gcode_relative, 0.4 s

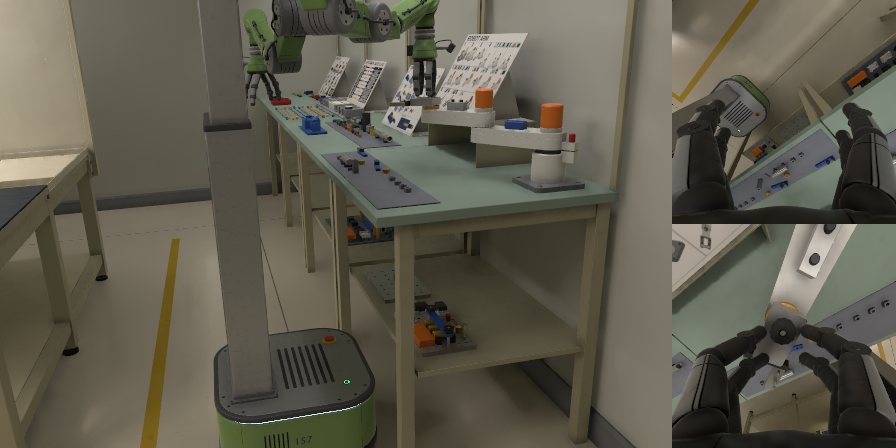R 485 172 1022, 0 0 -100, -49 -87 0, 37, tips 18 -27 147, 18 27 147, -18 26 146, -18 -27 146. L 22 539 992, 0 0 -100, 68 73 0, 126, tips 18 74 147, 18 -74 147, -18 -74 147, -18 74 147. Base. Camera -147 -1569 1196, 18 94 -30, 98 -20 -4

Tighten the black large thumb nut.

T1 G91 G1 X-0.2 Y-14.6 Z0.0 A0.1 B0.0 C49.1 S37.2
